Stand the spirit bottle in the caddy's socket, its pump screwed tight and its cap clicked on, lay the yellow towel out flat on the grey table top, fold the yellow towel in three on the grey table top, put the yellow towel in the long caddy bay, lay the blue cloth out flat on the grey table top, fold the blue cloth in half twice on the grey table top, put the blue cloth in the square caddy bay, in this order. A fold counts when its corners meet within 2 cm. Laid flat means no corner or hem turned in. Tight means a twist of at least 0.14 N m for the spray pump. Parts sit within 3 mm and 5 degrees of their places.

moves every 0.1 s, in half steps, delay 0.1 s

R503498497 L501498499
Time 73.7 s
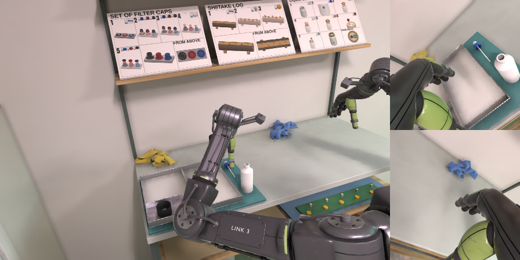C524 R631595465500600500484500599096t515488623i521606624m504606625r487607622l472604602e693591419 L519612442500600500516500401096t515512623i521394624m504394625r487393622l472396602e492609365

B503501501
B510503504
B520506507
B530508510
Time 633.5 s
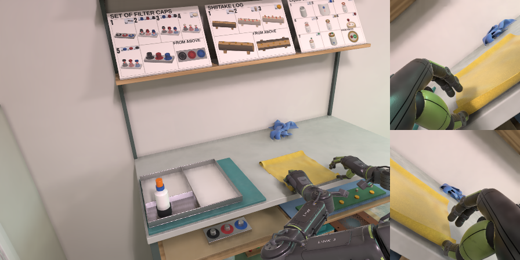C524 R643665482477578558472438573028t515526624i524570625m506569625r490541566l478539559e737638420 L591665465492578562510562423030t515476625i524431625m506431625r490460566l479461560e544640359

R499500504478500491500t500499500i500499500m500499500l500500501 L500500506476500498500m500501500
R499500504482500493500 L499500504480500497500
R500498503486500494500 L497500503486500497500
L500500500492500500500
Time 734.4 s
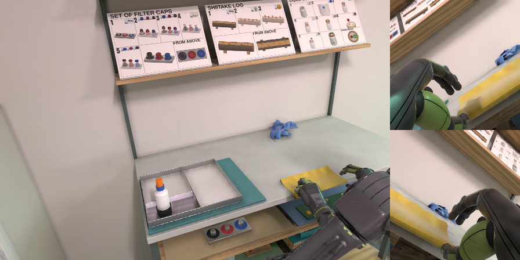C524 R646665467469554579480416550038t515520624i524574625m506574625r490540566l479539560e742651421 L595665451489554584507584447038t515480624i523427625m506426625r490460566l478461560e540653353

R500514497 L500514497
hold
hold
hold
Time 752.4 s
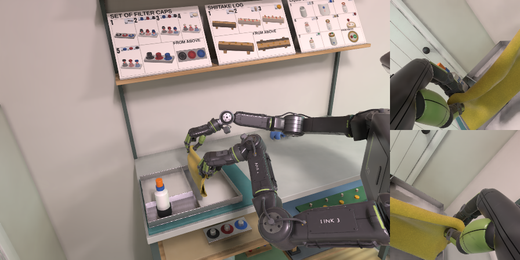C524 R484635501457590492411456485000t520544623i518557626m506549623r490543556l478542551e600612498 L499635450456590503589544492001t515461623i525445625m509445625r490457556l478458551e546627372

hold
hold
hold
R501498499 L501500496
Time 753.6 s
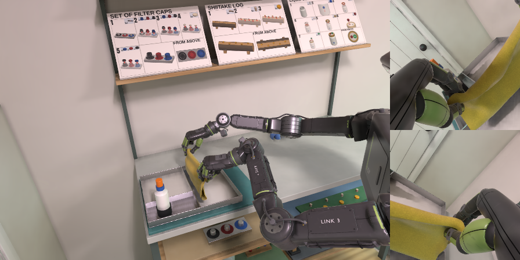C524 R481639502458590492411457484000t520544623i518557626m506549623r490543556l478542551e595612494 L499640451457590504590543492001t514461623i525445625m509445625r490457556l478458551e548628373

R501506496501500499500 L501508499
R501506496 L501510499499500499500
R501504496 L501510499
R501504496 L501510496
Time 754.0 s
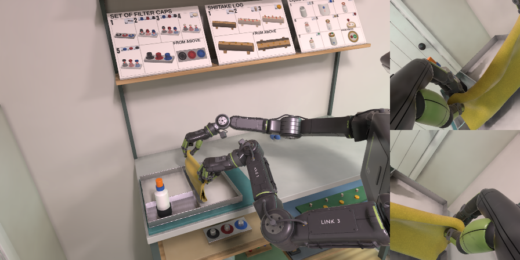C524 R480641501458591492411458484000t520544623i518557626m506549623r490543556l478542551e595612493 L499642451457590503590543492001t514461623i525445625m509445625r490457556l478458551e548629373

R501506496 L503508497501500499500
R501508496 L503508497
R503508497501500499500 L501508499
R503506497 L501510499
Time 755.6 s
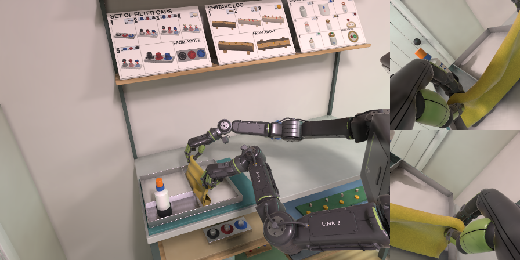C524 R484648502460591493410460484000t520544623i518557626m506549623r490543556l478542551e597616494 L502650453459591503591541492001t514461623i525445625m509445625r490457556l478458551e550633374

R513500499e510500510 L508502500
R514502500 L508502500
R513500502 L508502500
R513504499 L508502500
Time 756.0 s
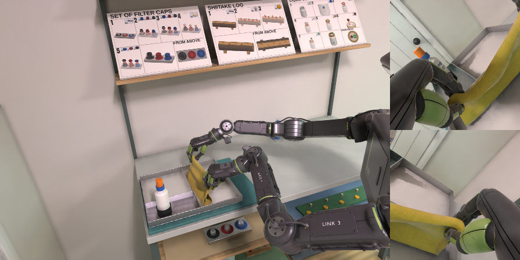C524 R486649503460591493410460484000t520544623i518557626m506549623r490543556l478542551e600617497 L504651454459591503591541492001t514461623i525445625m509445625r490457556l478458551e551633374

R513502499 L509502497
R514502500 L509502497
R513502499 L507502499
R511504500 L508502500500500497500
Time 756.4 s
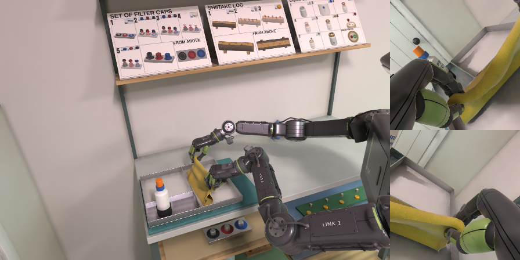C524 R488650504460591492410460484000t520544623i518557626m506549623r490543556l478542551e602618498 L505652454459591503591541492001t514461623i525445625m509445625r490457556l478458551e551634374

R510504502 L508504500
R510502502501500499500 L507504499
R510502499 L507504499
R510502499 L507502499
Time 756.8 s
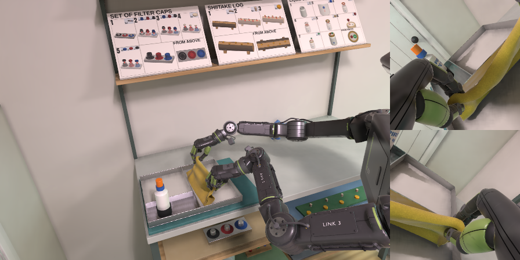C524 R490651505461592493410460484000t520544623i518557626m506549623r490543556l478542551e604620500 L506653454460592503591540492001t514461623i525445625m509445625r490457556l478458551e552635375

R510504499 L508502500
R510504502 L507504502e499494501
R510504502499500499500 L506504500
R508502500 L504502499
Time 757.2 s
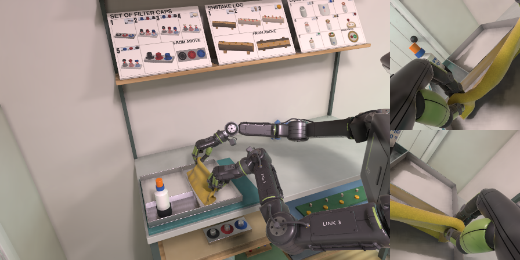C524 R492653505461592493410460484000t520544623i518557626m506549623r490543556l478542551e606621501 L508654455460592503591540492001t514461623i525445625m509445625r490457556l478458551e552635375

R510504499 L507504499
R510504499 L507504499e499496501
R510506499 L507506499501500499500
R510506499 L507504499
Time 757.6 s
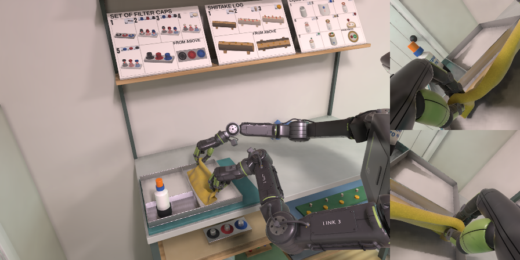C524 R493654506461592492410461484000t520544623i518557626m506549623r490543556l478542551e607621501 L509655455460592503591540492001t514461623i525445625m509445625r490457556l478458551e552634375

R511506500 L507506499
R511504500 L507504499e499494501
R510504499 L507506499
R509506497 L506506500500500500500
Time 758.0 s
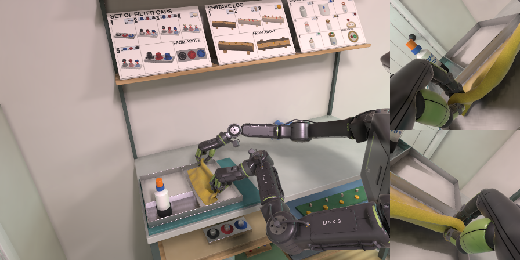C524 R495656506461592492410461484000t520544623i518557626m506549623r490543556l478542551e609623502 L510657456461592504592539492001t514461623i525445625m509445625r490457556l478458551e552634375

R507508499 L507508499
R508506500 L507506499e497496503
R508506500 L506506497
R507506499 L504506499
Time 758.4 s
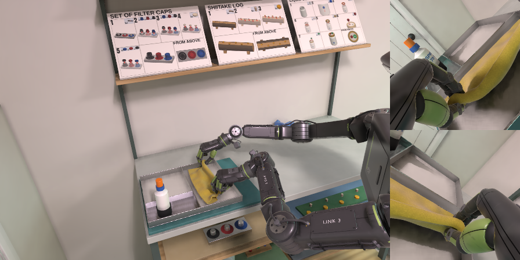C524 R497658507461592492409461484000t520544623i518557626m506549623r490543556l478542551e611624503 L511659456461592503592539492001t514461623i525445625m509445625r490457556l478458551e552634375

R507506499 L507508499
R507508499 L507508499e499496501
R507508499 L506508497
R507506499 L504504499
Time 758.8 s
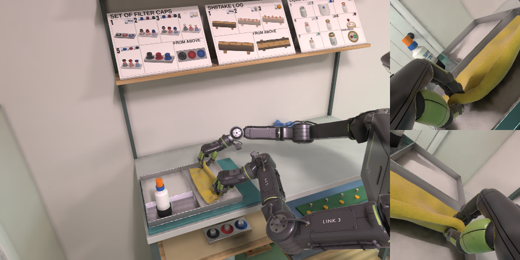C524 R498661507462592492409461484000t520544623i518557626m506549623r490543556l478542551e612625503 L512661456461592503592539492001t514461623i525446625m509445625r490457556l478458551e552634375

R507506499 L504506499e497496503
R507506499 L504504499
R504504499 L503502497
hold
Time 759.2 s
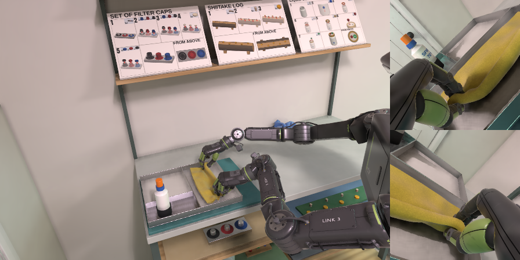C524 R499662507461592492410461484000t520544623i518557626m506549623r490543556l478542551e613626503 L513662456461592503592539492001t514461623i525446625m509445625r490457556l478458551e552634375

hold
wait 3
R501498496 L500498494
hold
hold
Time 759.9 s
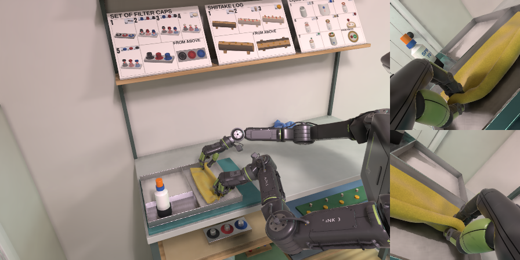C524 R499663507461592492410461484000t520544623i518557626m506549623r490543556l478542551e613626503 L513663456461592503592539492001t514461623i525446625m509445625r490457556l478458551e552634375

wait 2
R497496491t500528485i502479491m499490494 L499496499t505468484i495516493
R492494486t498517492i503486494m500496497r500498502l501499502 L497494500t503479491i496510496m496510495r500501502l500501501
R490492487t496496499i505501499m500510501r500499503l501499503 L494492500t502499499i499496499m498497499r500502506l501502505e496488504
R490488493t494491501i504500499m501510502r500498508l501498507 L494490500t502506501i500494500m499494501r500502508
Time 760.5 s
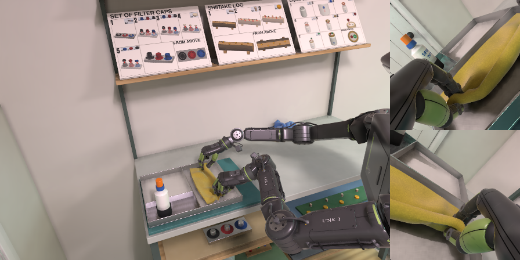C524 R498662506462592492409461484000t522543623i520558626m507550623r490542557l478541552e612626503 L513662456461592503592539492002t513461623i523445625m508445625r490458557l478459552e552634375

R492486497t493476501i502515499m500521502r500498507 L494488500t502519501i501483500m499482501
R493486498t496477501i502516499m500519501r500499505l500499504 L496488501t501521501i500482500m498483501r500500504l500500502e493484504
R496490499t499487501i501512500m499512501r500500502l500500502 L497490500t500512500i500490500m499490500
R500494497t500497500i500503500m500503500r500500501 Lt500502500i500498500m500499500l500500502
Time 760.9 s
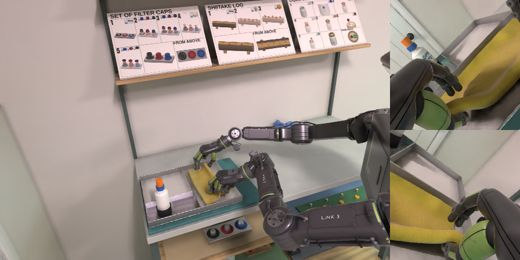C524 R496660506462592492409461484035t514521624i524571625m507572625r490540565l479539558e610625502 L511660457461592503592539492038t516480625i524427625m506427626r490460565l478460557e550631376

Rm500499500r500500501l500500501 Li500502500
hold
Rt500501500 Li500501500l500500501
Rt500499500i500501500m500502500 Lt499501500i500499500m500498500
R509494497 L507496499
R517490500t500496500i500504500m500504500 L513492502t500504500i500496500m500496500l501501501e496488507
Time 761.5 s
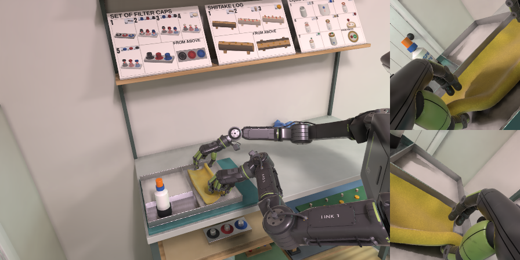C524 R496660506462592492409461484036t515521624i524573625m506572625r490540566l479539560e610625502 L511660457461592503592539492037t515479625i524428625m506428626r490459566l478460559e550630376

R523484503 L521484505e491476511
R527480505t500496500i500504500m500503500 L528478506t500504500i500497500m500497500e491470514
R530474505i500502500 L531478506t500502500i500498500e494468514
R530472505 L532476505e494468514
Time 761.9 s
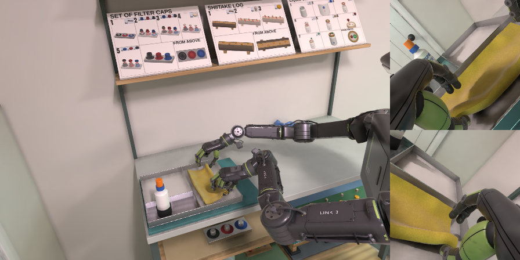C524 R500658507461592492410461484044t515517624i524577625m507577625r490540566l479539560e615625505 L515658458461592504592539492045t515483625i524424625m506423626r490459566l479461560e549626377

R527468505 L531474503e493466515
R527468505 L527472502e494466514
R525466503 L524468502
R524466505 L524464502
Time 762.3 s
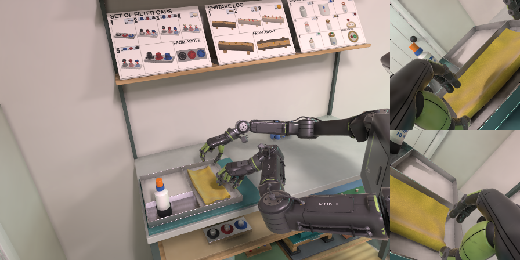C524 R506652509461592493409461484047t514516624i524578625m507577625r490540566l479539560e621623509 L521653460461592504592539492047t515484625i524423625m506423626r490459566l479461560e547619380

R523466503 L524464502e498472516
R523462500 L523464503e496460515
R523466500 L524464502
R523468503 L523462500e500466514
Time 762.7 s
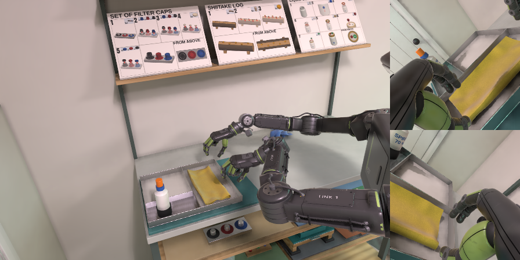C524 R511645510461592492409461484047t514516624i524578625m507577625r490540566l479539560e625620513 L526646461461592504592539492047t515484625i524423625m506423626r490459566l479461560e546613383

R521468502 L521464499e498460513
R518470499 L518468499
R514476497 L514476500e503478509
R511482500 L510482499
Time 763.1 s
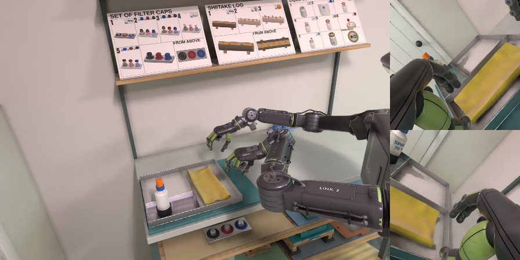C524 R515639511461592492410461484047t514516624i524578625m507577625r490540566l479539560e629618515 L531639461461592504592539492047t515484625i524423625m506423626r490459566l479461560e546606385

R507488499 L506490497
L503496497
hold
hold
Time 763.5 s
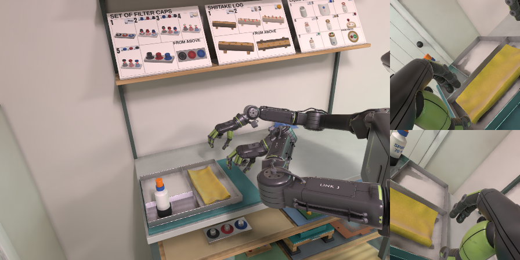C524 R516637511462592492409461484047t514516624i524578625m507577625r490540566l479539560e630616516 L532637462461592503592539492047t515484625i524423625m506423626r490459566l479461560e546604386

R517494506501506499500
R537490515501514499500t501501500
R556486529500522500500
R570484538499526499500
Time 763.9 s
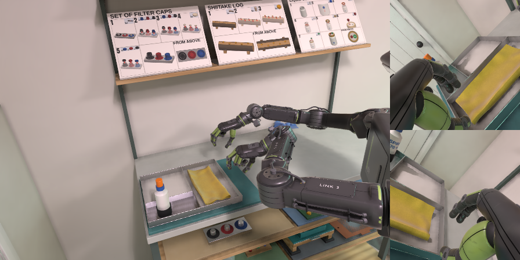C524 R521636514462592495408461490046t515516624i524578625m507577625r490540566l479539560e634615517 L532637462461592503592539492047t515484625i524423625m506423626r490459566l479461560e546604386

R580484542500530497500i500499500m500499500
R586488545500532497500i500500501
R587488547500534497500t500505500i500498500m500498500r500500499l500500499
R588490548500534497500t500500501i500499500m499500500r500499500l501500500
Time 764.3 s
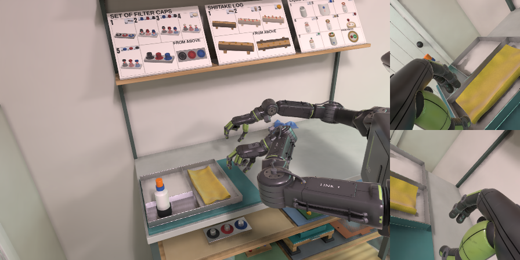C524 R539633524463593504408462511045t515517624i524577626m507577625r490540566l479539560e652611521 L532636462461592503592539492047t515484625i524423625m506423626r490459566l479461560e546604386

R588492548499534496500t500504500i500497500m500498500r500500499
R588494548499534496500t500501500i500499500m500499500r500500501
R588494551500534497500t499500500
R588496551500534497500t500498500
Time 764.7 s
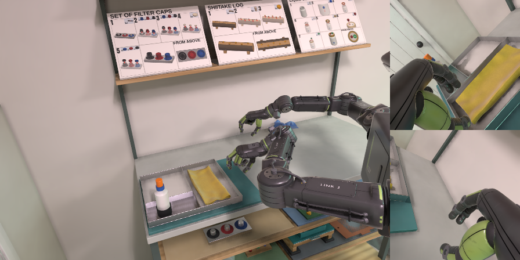C524 R558632536467593513413465535040t515520624i524575625m506575625r490540566l479539559e669603521 L532636462461592503592539492047t515484625i524423625m506423626r490459566l479461560e546604386

R585500551499530496500
R585502551497526494500t500499500
R585502554494522494500e553452477
R587504555494518494500 Le501492504
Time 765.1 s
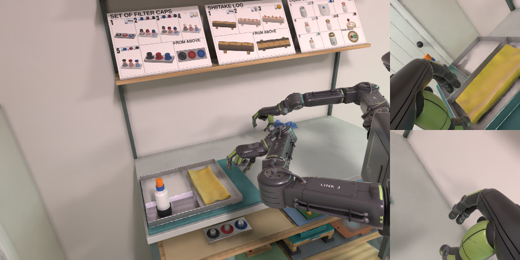C524 R577633548473595518422468553042t515518624i524575625m506575625r490540566l479539560e684590517 L532636462461592503592539492047t515484625i524423625m506423626r490459566l479461560e546604385

R587508555494516494500e541460474
R585510554493516493500
R583516554493516493500
R581518558496518493500
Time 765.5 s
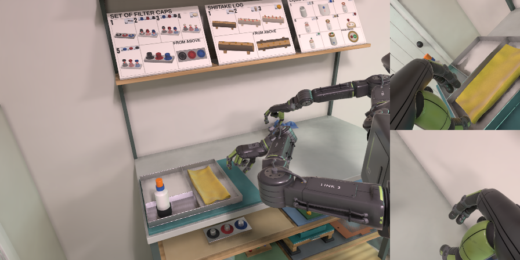C524 R595635560479596516428474564042t515518624i524575625m506575625r490540566l479539560e693581512 L532636462461592503592539492047t515484625i524423625m506423626r490459566l479461560e546604386

R580522559496516493500
R581524558494516494500
R584528555494518494500
R583530554494518494500
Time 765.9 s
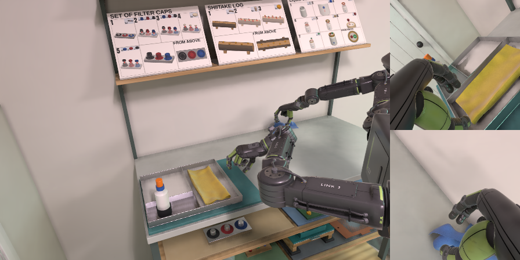C524 R613641573485598514436480574042t515518624i524575625m506575625r490540566l479539560e696575508 L532636462461592503592539492047t515484625i524423625m506423626r490459566l479461560e546604386

R577528551497516494500
R566528545497514494500
R552524533496510496500
R539516523497508497500
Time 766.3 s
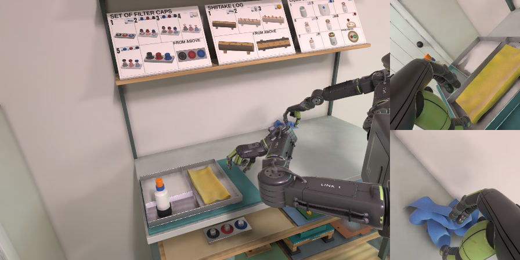C524 R629648584491599512444485581042t515518624i524575625m506575625r490540566l479539560e696574508 L532636462461592503592539492047t515484625i524423625m506423626r490459566l479461560e546604385

R522506512
R507500502
hold
hold
hold
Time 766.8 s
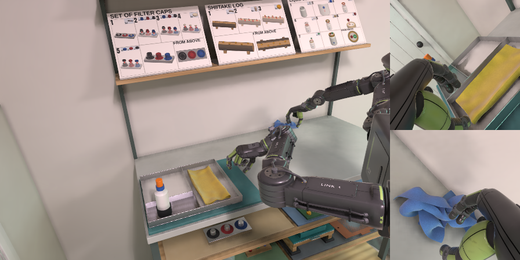C524 R633650587492599511446486583042t515518624i524575625m506575625r490540566l479539560e696575508 L532636461461592503592539492047t515484625i524423625m506423626r490459566l479461560e546604385

hold
R499496496
hold
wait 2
R498510507497492497500t500504500i500498500m500499500r500500499
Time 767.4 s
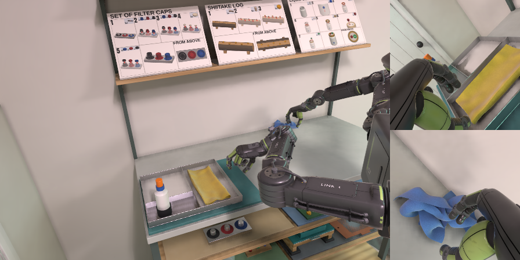C524 R633650587492599511446486583042t515518624i524575625m506575625r490540566l479539560e696575508 L532636462461592503592539492047t515484625i524423625m506423626r490459566l479461560e546604385

R497522517494482494500t500509498i500496499m500496499r500500498l500500499
R494536523492472491500t500505500i500498500m500498500r500500499l499500500
R491542528492466491500t501513497i499493499m500493498r500500498l500500498
R488546528493470493500t500501500i500499500m500499500r500500501l500500501
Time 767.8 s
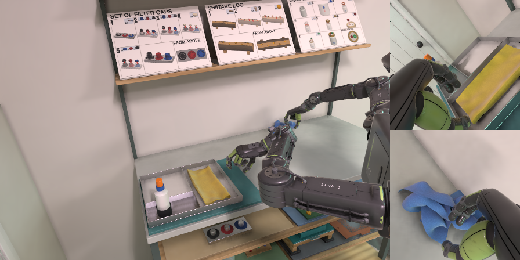C524 R632656591496600505433493574032t515525624i524572625m506572625r490540565l479539559e693583512 L532636462461592503592539492047t515484625i524423625m506423626r490459566l479461560e546604385

R487544524494476494500t501511498i500494499m500494499r500500499l500500499
R486538517t500499501i501500500m500500501r500500501l500500501
R484530512t500508498i500496499m500496499r500501498l500500498
R491516506t499491502i500503501m500503501r500500501l500500501
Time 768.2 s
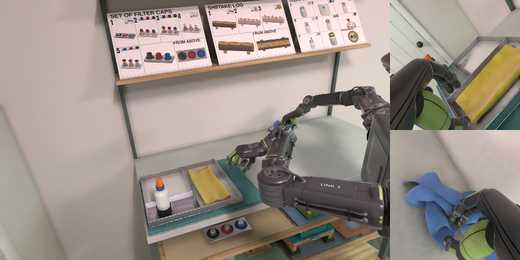C524 R629666596498600501423498564020t516532623i524567624m506568624r490540565l479539559e683594518 L532637462461592503592539492047t515484625i524423625m506423626r490459566l479461560e546604385

hold
Ri500503501m500504502
Rr500500501
Rm500502501
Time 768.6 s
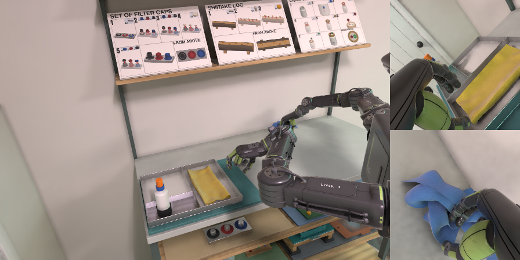C524 R628667597498600501423498564031t515524625i524570625m506570625r490540566l478539559e681596518 L532636461461592503592539492047t515484625i524423625m506423626r490459566l479461560e546604385

hold
R499500496
R499502496
R500504497
R503502497m500499500
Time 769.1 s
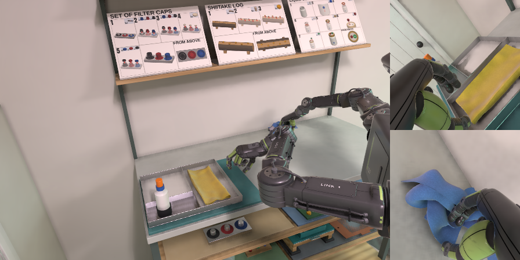C524 R628668597498600501423498564032t515524625i524570625m506571626r490540566l478539560e681596518 L532636462461592503592539492047t515484625i524423625m506423626r490459566l479461560e546604385

R501502496
R501504496500498500500
Rm500499500
hold
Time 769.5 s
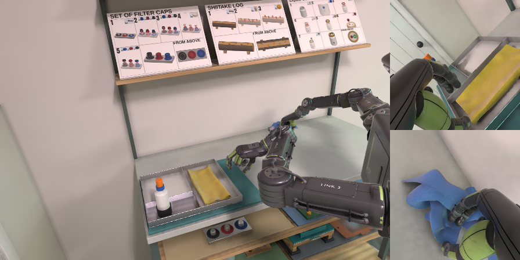C524 R628668597498600502423497564031t515524625i524570625m506571626r490540566l478539560e681596518 L532636461461592504592539492047t515484625i524423625m506423626r490459566l479461560e546604385

R500504497
hold
Rm500499499
Rt500504500i500498501m500495500
Rt500506500i500496500m500495500
Ri500495500m500495500
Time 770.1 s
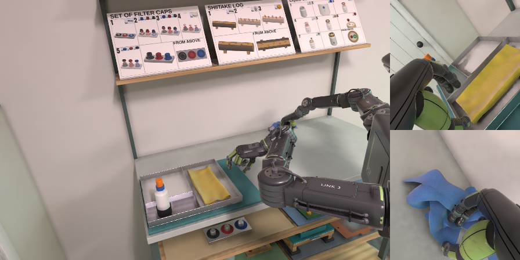C524 R628668597498600501423498564029t515524625i524568626m506568625r490540566l478539560e680597519 L532636461461592503592539492047t515484625i524423625m506423626r490459566l479461560e546604386

Rt500506500i500494500m500495500
Rt500507499i500495500m500495500
Ri500494500m500495500
Rt500507499i500493499m500495500
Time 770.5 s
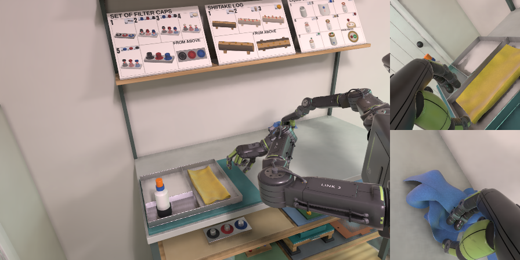C524 R628668597498600501423497564018t515529625i524563626m506562625r490540566l478539560e680597519 L532636461461592503592539492047t515484625i524423625m506423626r490459566l479461560e546604386

Ri500493500m500495500
Rt500505500i500493500m500495500
Rt500506500i500498500m500495500
Rt500506500m500494500
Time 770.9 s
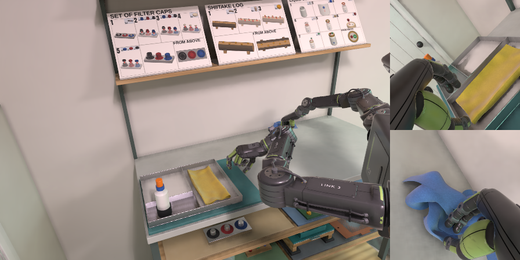C524 R628668597497600502423497564009t515533625i524558627m506556626r490540566l478539560e680597519 L532636461461592503592539492047t515484625i524423625m506423626r490459566l479461560e546604386

Rt500507500i499500499m500494500
R501504496t500508499m500494499
Rm500499499
Rt501516495i499491498m499493497r500500499l500500499
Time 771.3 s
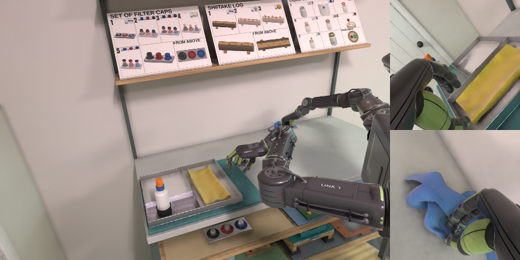C524 R628668597498600502423497564003t515536626i523557626m507551626r490540566l478539560e680597519 L532636461461592503592539492047t515484625i524423625m506423626r490459566l479461560e546604386

Rt503528488i498485495m498488493r500500497l501500497
R499504496t505536481i496481492m498483490
Rt504529484r500500497l501501497
Rt504522488m501491495r500500497l500500498
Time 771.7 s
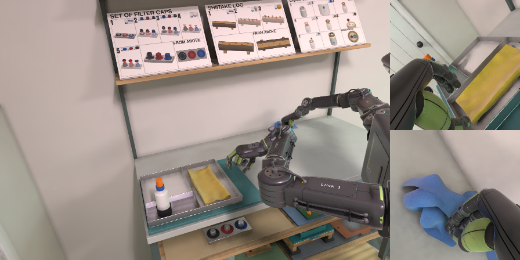C524 R628668597498600501423497564000t515551621i521551624m504544622r490540563l479539557e680597519 L532636462461592503592539492047t515484625i524423625m506423626r490459566l479461560e546604386

Rt504521488r500500497l500500498
Rr500500497l500500498
Rr500501497l500501498
Rr500501497l500501498
